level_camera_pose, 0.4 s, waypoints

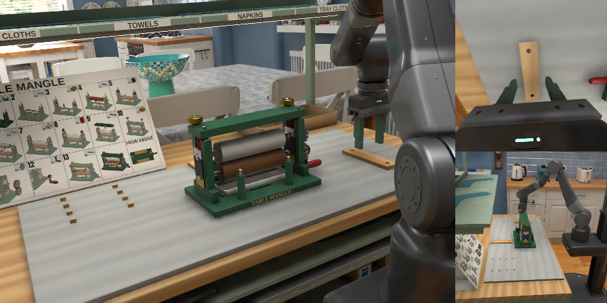R 334 342 1021, -1 100 0, -88 -1 -48, 60. Base. Camera 1184, -2 32 95, 100 7 0
R583586505499600500412499452060 B500500500

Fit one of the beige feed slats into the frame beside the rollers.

R584589505500600500412500453060
